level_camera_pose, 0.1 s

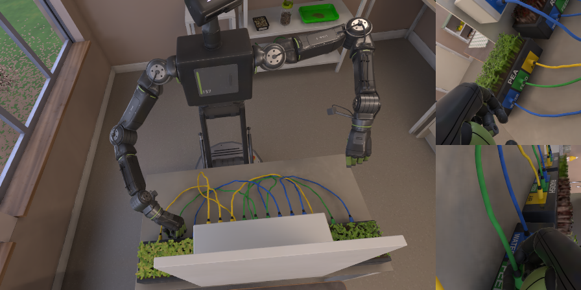R -264 1011 223, 5 76 -64, 100 0 7, 0, tips 18 41 106, 20 49 108, 7 45 62, -10 43 56, -22 41 51. L 420 842 458, 18 98 -6, 36 0 93, 12, tips 17 -28 107, 17 -67 108, 6 -43 74, -10 -40 66, -21 -39 59. Base. Camera 1035, -8 83 55, 100 10 0
R434753306505576436600500507000t500500500i500500500m500500500r500500500l500500500 L605711365518598494536500593012t500500500i500500500m500500500r500500500l500500500 B500500500

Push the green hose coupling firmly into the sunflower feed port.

R435751304505576435600500507000t504522483i505480481 L605711364518598494536500593012l501500500
